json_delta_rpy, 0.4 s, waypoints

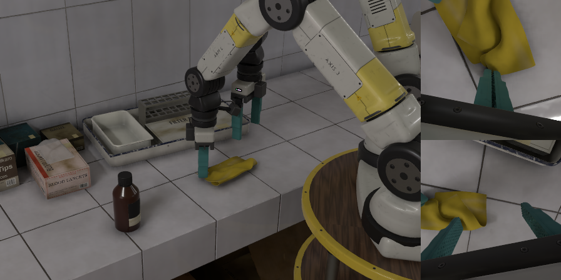R 456 -252 97, 0 1 -100, -34 -94 -1, 100. L 551 -125 19, 1 0 -100, -23 97 0, 2. Camera 313 1186 841, 14 -87 -48, -98 -17 2

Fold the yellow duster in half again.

{"right": {"position": {"x": -0.3, "y": 0.2, "z": -0.1}, "rotation": {"roll": -0.1, "pitch": -0.1, "yaw": 0.2}}, "left": {"position": {"x": 0.3, "y": 0.4, "z": -3.0}, "rotation": {"roll": 0.0, "pitch": -0.1, "yaw": 0.0}, "grip": 0.05}}
